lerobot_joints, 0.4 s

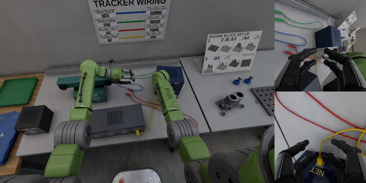R joints -2 4 46 40 12 -106 -46, 562 -269 894, 4 -36 -93, 14 92 -35, 59, tips 18 -37 147, 18 38 147, -18 8 143, -18 -10 144. L joints -4 4 63 29 76 -93 111, 630 -24 1057, 23 -75 -62, -23 -66 71, 18, tips 18 17 146, 18 -17 147, -18 -18 146, -18 18 146. Torso joints 832. Base. Head -6 55. Camera 108 -8 1667, 57 -6 -82, -11 -99 0
{"right_j1.pos": -2.4, "right_j2.pos": 4.1, "right_j3.pos": 45.6, "right_j4.pos": 39.8, "right_j5.pos": 12.3, "right_j6.pos": -106.4, "right_j7.pos": -45.8, "right_grip.pos": 47, "right_thumb_x.pos": 18.3, "right_thumb_y.pos": -37.3, "right_thumb_z.pos": 146.9, "right_index_x.pos": 18.4, "right_index_y.pos": 37.5, "right_index_z.pos": 146.9, "right_middle_x.pos": -18.4, "right_middle_y.pos": 8.0, "right_middle_z.pos": 142.5, "right_ring_x.pos": -18.4, "right_ring_y.pos": -10.4, "right_ring_z.pos": 143.6, "left_j1.pos": -3.8, "left_j2.pos": 4.4, "left_j3.pos": 62.5, "left_j4.pos": 29.4, "left_j5.pos": 76.4, "left_j6.pos": -92.7, "left_j7.pos": 111.1, "left_grip.pos": 14, "left_thumb_x.pos": 18.4, "left_thumb_y.pos": 17.0, "left_thumb_z.pos": 146.4, "left_index_x.pos": 18.4, "left_index_y.pos": -17.0, "left_index_z.pos": 147.0, "left_middle_x.pos": -18.4, "left_middle_y.pos": -18.1, "left_middle_z.pos": 146.3, "left_ring_x.pos": -18.4, "left_ring_y.pos": 18.2, "left_ring_z.pos": 146.5, "t1.pos": 831.6, "forward.pos": 0.0, "left.pos": 0.0, "turn_left.pos": 0.0, "pan.pos": -6.1, "tilt.pos": 54.9}

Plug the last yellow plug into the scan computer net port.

{"right_j1.pos": -2.4, "right_j2.pos": 4.0, "right_j3.pos": 45.6, "right_j4.pos": 39.8, "right_j5.pos": 12.4, "right_j6.pos": -106.5, "right_j7.pos": -45.8, "right_grip.pos": 47, "right_thumb_x.pos": 18.3, "right_thumb_y.pos": -37.2, "right_thumb_z.pos": 147.1, "right_index_x.pos": 18.4, "right_index_y.pos": 37.8, "right_index_z.pos": 147.0, "right_middle_x.pos": -18.4, "right_middle_y.pos": 22.9, "right_middle_z.pos": 144.7, "right_ring_x.pos": -18.4, "right_ring_y.pos": -23.4, "right_ring_z.pos": 144.8, "left_j1.pos": -3.8, "left_j2.pos": 4.6, "left_j3.pos": 62.3, "left_j4.pos": 29.2, "left_j5.pos": 76.4, "left_j6.pos": -92.7, "left_j7.pos": 111.1, "left_grip.pos": 15, "left_thumb_x.pos": 18.4, "left_thumb_y.pos": 16.9, "left_thumb_z.pos": 146.4, "left_index_x.pos": 18.4, "left_index_y.pos": -17.2, "left_index_z.pos": 147.1, "left_middle_x.pos": -18.4, "left_middle_y.pos": -18.4, "left_middle_z.pos": 146.5, "left_ring_x.pos": -18.4, "left_ring_y.pos": 18.1, "left_ring_z.pos": 146.5, "t1.pos": 831.6, "forward.pos": -0.1, "left.pos": 0.0, "turn_left.pos": 0.0, "pan.pos": -6.1, "tilt.pos": 54.8}
